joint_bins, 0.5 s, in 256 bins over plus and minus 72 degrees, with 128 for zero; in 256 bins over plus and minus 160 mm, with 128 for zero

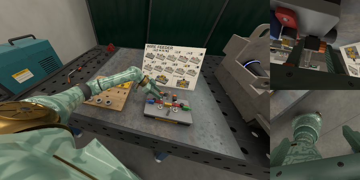R joints 136 50 -88 123 -98 126 -147, 335 -195 332, 0 0 -100, 0 -100 0, 110. L joints 51 44 -46 95 109 -65 -23, 559 145 77, 29 -74 -60, 93 36 0, 43. Torso joints 305. Base. Head 35 44. Camera 147 47 494, 59 41 -70, 57 -82 0

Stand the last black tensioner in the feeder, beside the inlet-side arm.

128 128 128 128 128 128 128 255 127 127 128 126 127 129 126 79 128 128 128 128 128 128
